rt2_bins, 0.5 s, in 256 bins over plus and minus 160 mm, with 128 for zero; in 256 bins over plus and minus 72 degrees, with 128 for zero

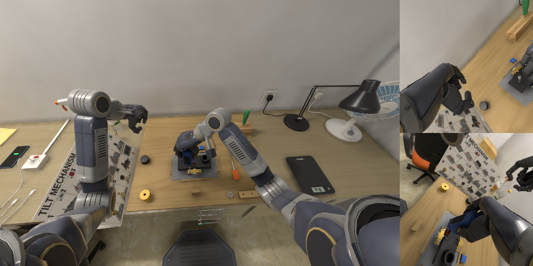R 435 23 230, 5 -1 -100, 7 100 0, 34, tips 25 23 124, 20 73 125, 4 71 126, -13 68 121, -28 68 109. L 525 200 324, 0 0 -100, -96 28 0, 11, tips 18 -29 107, 17 -65 108, 7 -44 74, -10 -40 66, -22 -39 59. Base. Head -4 50. Camera 111 -5 760, 64 -5 -77, -7 -100 0

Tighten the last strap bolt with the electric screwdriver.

0 128 127 129 128 128 141 204 129 128 128 128 128 128 128 128 128 128 128 127 128 128 128 128 128 128 128 128 128 227 128 128 128 128 128 128 128 128 128 128 128 128 128 128 128 128 128 128 128 128
